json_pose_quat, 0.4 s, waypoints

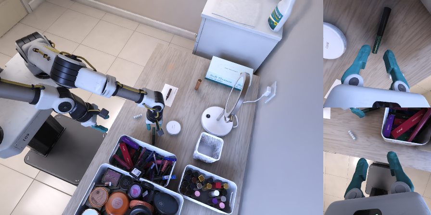R 411 40 944, 45 19 -87, 40 -92 0, 38. L 573 156 796, 5 -13 -99, -93 -38 0, 26. Camera 675 -181 1640, -11 47 -88, 93 36 7
{"right": {"position": [0.411, 0.040, 0.944], "rotation": [0.051, -0.948, -0.198, -0.246], "gripper": 0.038}, "left": {"position": [0.573, 0.156, 0.796], "rotation": [0.039, 0.828, -0.557, 0.056], "gripper": 0.026}}

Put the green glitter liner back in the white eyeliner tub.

{"left": {"position": [0.576, 0.155, 0.779], "gripper": 0.019}}
